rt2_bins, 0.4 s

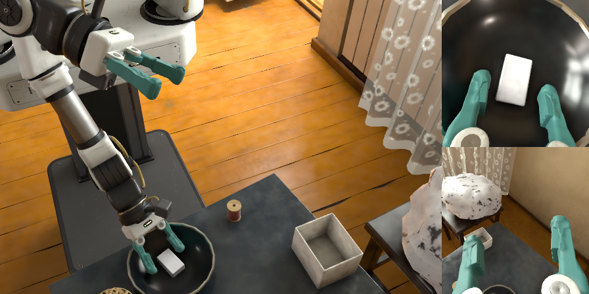R 434 49 950, 70 66 -28, 70 -56 44, 72. L 412 12 522, 65 24 -72, 35 -94 0, 52. Camera 854 -57 1277, -64 27 -72, 40 92 -1

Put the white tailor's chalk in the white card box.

0 128 128 128 128 128 128 0 128 128 128 128 128 128 177
